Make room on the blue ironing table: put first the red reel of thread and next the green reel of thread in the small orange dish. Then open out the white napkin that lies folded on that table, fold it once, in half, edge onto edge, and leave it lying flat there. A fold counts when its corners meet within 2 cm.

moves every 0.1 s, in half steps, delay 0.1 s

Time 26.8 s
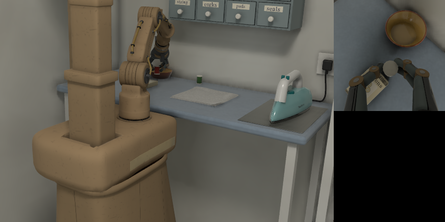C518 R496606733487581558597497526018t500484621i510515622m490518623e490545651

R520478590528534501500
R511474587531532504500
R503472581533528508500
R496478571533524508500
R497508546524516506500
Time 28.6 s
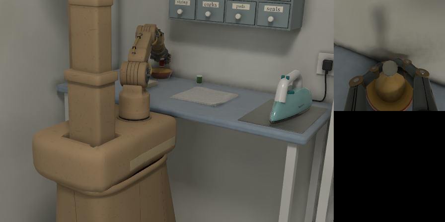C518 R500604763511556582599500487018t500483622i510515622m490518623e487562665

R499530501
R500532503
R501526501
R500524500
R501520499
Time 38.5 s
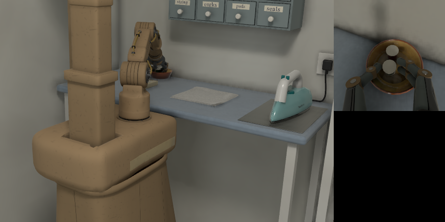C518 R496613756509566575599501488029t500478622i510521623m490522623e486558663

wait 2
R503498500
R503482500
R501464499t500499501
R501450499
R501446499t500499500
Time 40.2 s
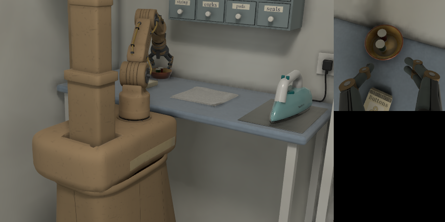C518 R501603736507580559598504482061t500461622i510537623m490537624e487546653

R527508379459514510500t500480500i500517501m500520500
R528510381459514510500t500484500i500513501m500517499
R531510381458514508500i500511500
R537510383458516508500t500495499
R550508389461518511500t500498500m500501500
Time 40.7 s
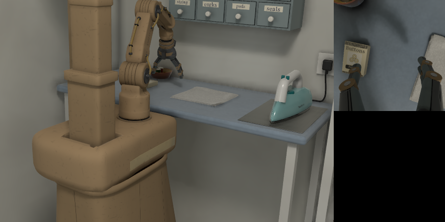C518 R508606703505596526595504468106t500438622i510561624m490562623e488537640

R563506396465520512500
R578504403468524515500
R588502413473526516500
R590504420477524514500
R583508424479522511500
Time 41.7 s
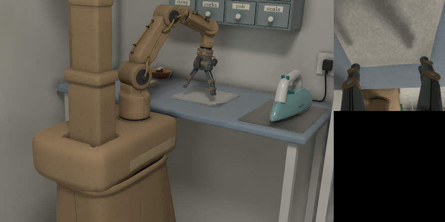C518 R538611664489599491580504441106t500436622i510563623m490563623e505541635

hold
R501512501
R500522500
R501526499
R503522500
R503514500
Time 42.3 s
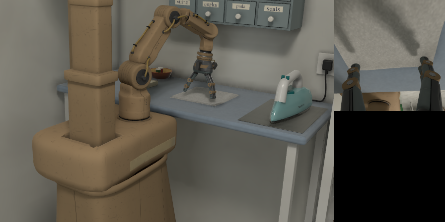C518 R538615664489599491580504441106t500436622i510563623m490563623e506541636

hold
hold
hold
hold
R503504500
R503506500
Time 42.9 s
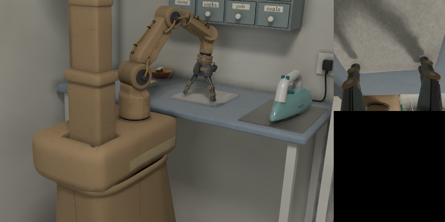C518 R538617664489599491580504441106t500436622i510563623m490563623e506542636

R500508500
R500508500
R503506500
R503506500
R503508500
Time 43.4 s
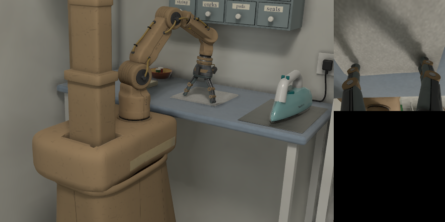C518 R538618664489599491580504441106t500436622i510563623m490563623e507542637

hold
R503500500i500499500
hold
hold
hold
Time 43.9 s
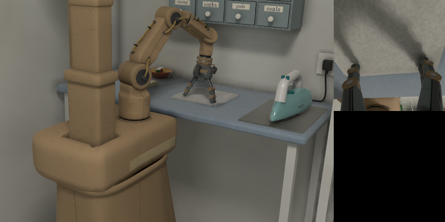C518 R538618664489599491580503441106t500436622i510563623m490563623e507542637

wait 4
R503502500
Ri500499500
hold
hold
R494502489
R487502478
R486502474i500499501
R487502478500502503500
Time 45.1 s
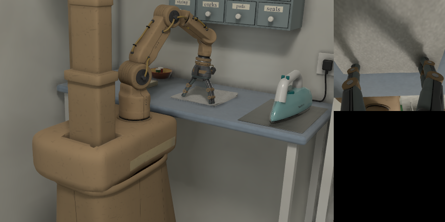C518 R536619661489599491580503441106t500436622i510563622m490563623e505541635

R492502488
hold
R501502499i500497502
Ri500496502
R500502497
R493502483
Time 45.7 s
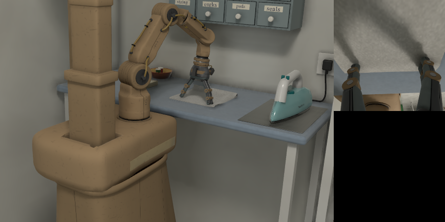C518 R534618658489599491580503440106t500436622i510564623m490563623e504539633

R484502470i500496501
R478504462i500496501
R476506460i500496501
R476504460
R476504460
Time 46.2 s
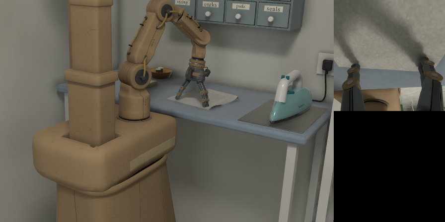C518 R529619650489599491580503440106t500436622i510563623m490563623e500535628

R476504460i500496502
R476504460
R478502464
R483502468
R490504481
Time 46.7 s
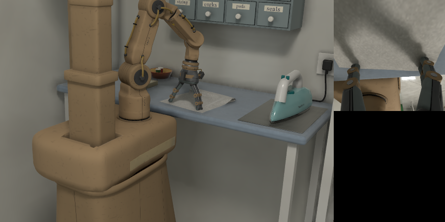C518 R523619640489599491580503440106t500436622i510563623m490563623e493532622

hold
hold
hold
R504476504501500501500
R512452513504500498500
R528450538511500491500i500499500
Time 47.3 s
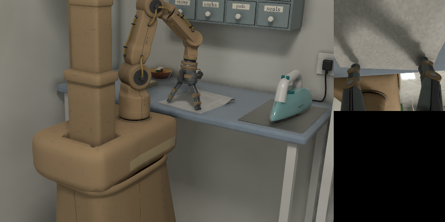C518 R522617639489599491580503441106t500436622i510561624m490563623e491531620

R545462564519500485500i500502499
R554478578524500479500i500503499
R557488583527500476500
R560492586528500474500
R560494586528500474500
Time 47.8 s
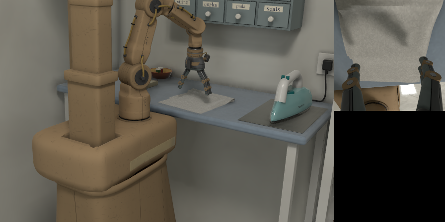C518 R533608656505600508581501441106t500436622i510562623m490563623e491532622

R557500583523500477500
R554506578519498482500
R545510567512498489500
R536510550
R520508529
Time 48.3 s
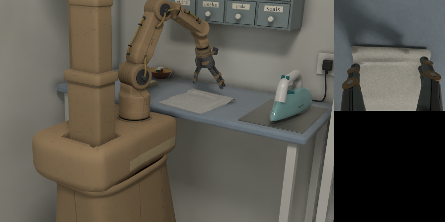C518 R548608677521594525581497442106t500436622i510563623m490563623e499536630

R508504509
hold
hold
R500520506
R498540511
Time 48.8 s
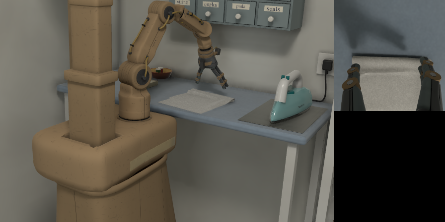C518 R550609681522594526581497442106t500436622i510563623m490563623e501537632

R498540511
R499532507
R500526503
R499522501500498500500
R487512515500486500500
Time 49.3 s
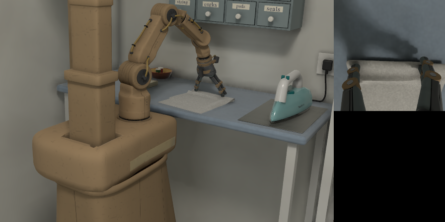C518 R550618683522594526581497442106t500436622i510563623m490563623e503540636

R472508529500474500500
R462508536500466500500t500499499m500498501
R457508537500462500500m500498501
R454508534499462499500t500497498
R452506530499462499500t500496498
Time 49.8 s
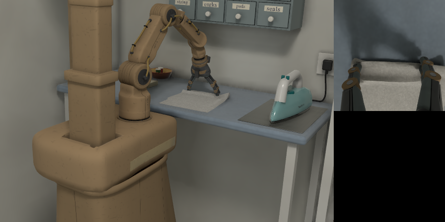C518 R542619689515594531592498462106t500439623i510563623m490564623e502540637

R451506526499462499500t500495498m500497501
R449506524499462499500
R447506520500462500500t500496499m500497502
R447504514500462500500t500496499
R451504510500466500500
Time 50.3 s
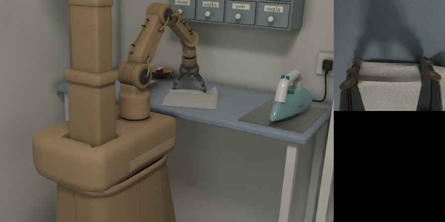C518 R528619696504594534600497495106t500437622i510563623m490564623e499540639

R458506508500470500500
R475506504500482500500m500496501
R490506502
hold
Rt500497498
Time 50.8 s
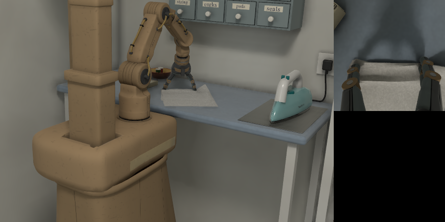C518 R520619698497594535599497515106t500436622i510563623m490563623e496539639

R496506502500496500500
R477504501500484500500
R459504501499472499500
R449504497500466500500
R444504493500462500500
R446504489500462500500t500498500
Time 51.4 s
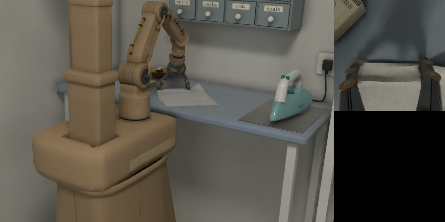C518 R512619697492594534595497532106t500435621i510563623m490563623e494538639

R447504488499462501500
R448504483499462501500t500499500
R449504479500462500500
R450504475500462500500t500499499
R451504470500462500500
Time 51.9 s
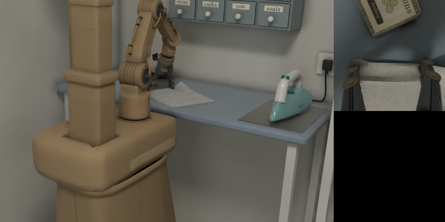C518 R498619693481594529578497562106t500436622i510563623m490562623e491536637

R454504467500462500500
R455504466501462501500
R460504470501466501500
R466504475500472500500
R479504484500482500500m500498501
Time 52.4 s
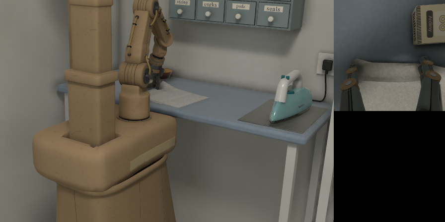C518 R486619685472594521554497584106t500436622i510563623m490562623e487534633

hold
R499504499t500499500
hold
R501500499
R505478497
R518454492500500497500
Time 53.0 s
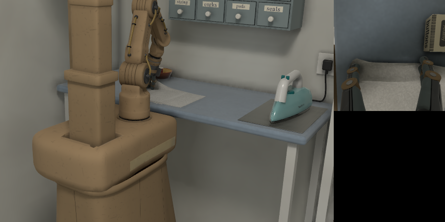C518 R483619683471594519547497588106t500436622i510563623m490562623e486533632

R546456482497500495500m500500499
R573472472494500489500t500501500m500502499
R589484466491500486500
R593492465491500486500
R593496465491500486500
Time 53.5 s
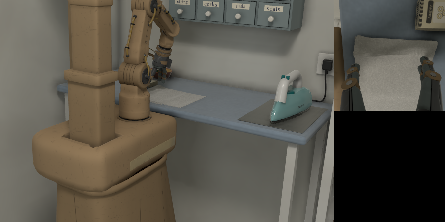C518 R497610678477596515547497588106t500436622i510563623m490562623e487532627

R591500463491500486500
R587514462492500488500
R579528463495500490500
R561538471497500495500
R541540478
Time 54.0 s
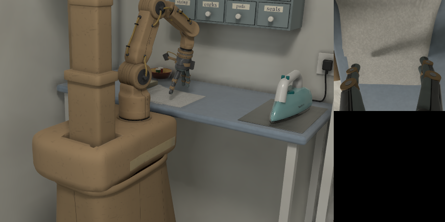C518 R520612668487599509547498588106t500436622i510563623m490563623e494534628

R522534487
R511526494
R522514485
R539506471
R552506463
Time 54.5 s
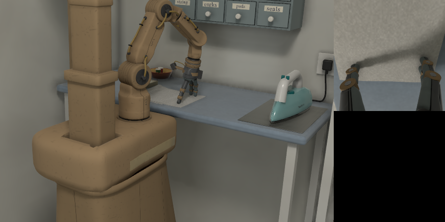C518 R527619663487599508547499588106t500436622i510563623m490563623e499536630

R556506461t500501501
R556506461
R556506461500500497500t500502501m500499501
R557506460
R557506460t500503501
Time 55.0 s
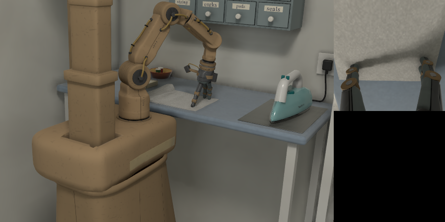C518 R540619653487599508547499588106t500435622i510563623m490563623e506538627

R557506463
R559506461
R557506460m500498501
R557508460
R556508461501500499500t500503502
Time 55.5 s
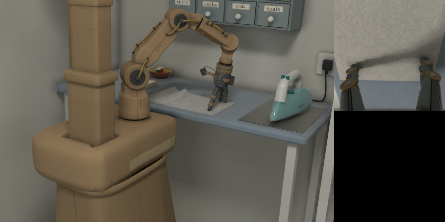C518 R554619643488599508548499588106t500436622i510563623m490564623e515543624

R556506461m500497501
R550508464
R542508471500500497500m500497500
R527508481
R514508494t500504501
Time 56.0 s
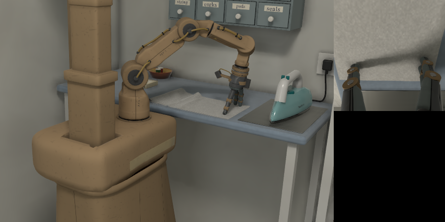C518 R566619634488599508548499588106t500435622i510563623m490563623e523550620

hold
hold
R502480504t500505502m500498501
R492456509501500499500
R465452525498504496500t500501501m500500501
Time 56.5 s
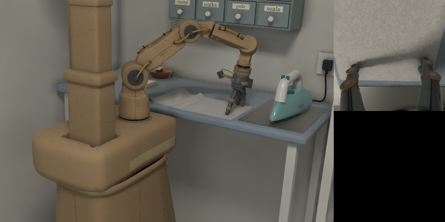C518 R567618633488599508548499588106t500437622i510563623m490562623e523550620

R439462542495508493500t500498499m500502500
R425476551491510492500
R421490553491510492500t500498499
R420496554494512492500
R420496554494512492500
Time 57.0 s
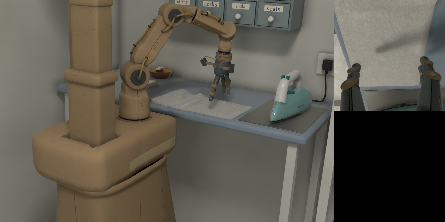C518 R552609643496600503554500584106t500437622i510563623m490563623e507538624

R420494554494512492500
R420494554494512492500
R420496554494512492500
R420498554494510492500
R421504556495510490500
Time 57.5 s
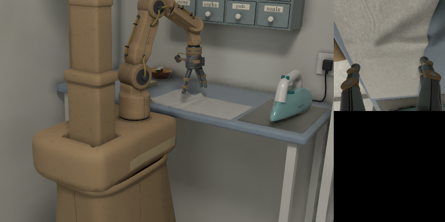C518 R530608658506600496563500578106t500436622i510563623m490563623e491532625

R424512553495510493500
R433528545
R446540537500502500500
R466540523
R484532512
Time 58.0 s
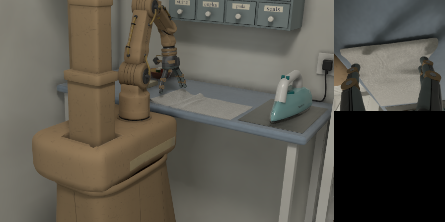C518 R511613670512599491568498574106t500436622i510563623m490563623e487533631

R495528503
R495524503
R481514510
R463506518501498501500
R452504524
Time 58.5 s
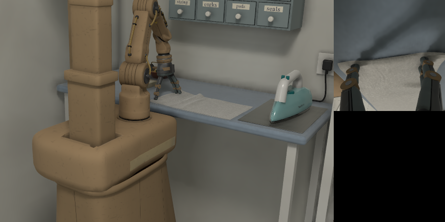C518 R506619673511599492568499574106t500436622i510563623m490563623e486534635

R448504526500498500500
R448504526500498500500
R449504524501498501500t500502501i500498500
R449504524501498501500
R449504524503498500500
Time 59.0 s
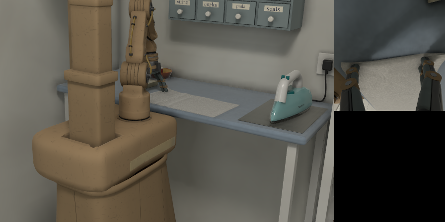C518 R493619679511599492566499576106t500436622i510564623m490563623e482535638

R453504523503498500500i500498501
R461504519501498501500
R478504513
R492504506t500503501
hold
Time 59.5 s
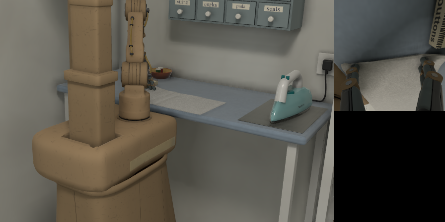C518 R482619684511599492564499577106t500436622i510563623m490563623e478537642

Ri500498501
R503500503
R507478498
R517456493i500498501
R540452476t500500501i500500501
R561462461t500499500i500501500
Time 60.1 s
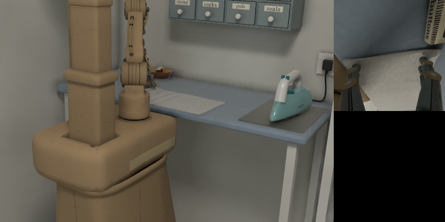C518 R483614683511599493564498577106t500438623i510562624m490563623e479536639

R575478452
R579492450499498499500
R581498448t500499499
R582498447
R582498447
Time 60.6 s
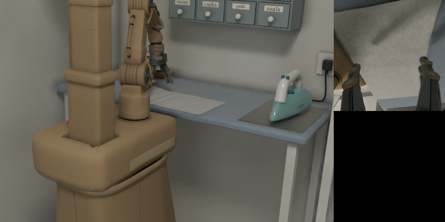C518 R501609671511599493563498577106t500437623i510562624m490563623e483532627

R582498447
R582498447
R583498448499498499500
R582500450
R581504448
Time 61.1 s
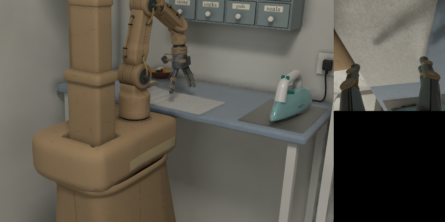C518 R523608657510599494563498578106t500436622i510563624m490563623e487531622

R577522453
R568538459
R552542469
R534538480
R519532490
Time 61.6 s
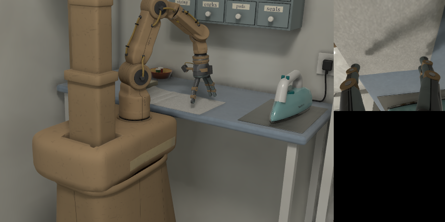C518 R541615645510599493563499578106t500436622i510563624m490563623e496533623

R510526495
R519514490
R535506485499498499500
R544506480
R548506479500498500500t500501501
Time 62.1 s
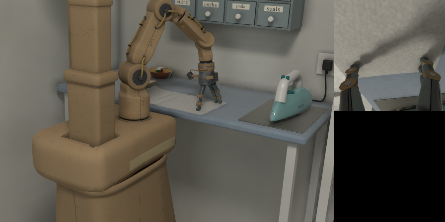C518 R546619642511599493562498578106t500435621i510563623m490563623e501535625

R548506479t500502501i500499500
R548506479
R548506479499498499500
R547506480
R543506482t500503502
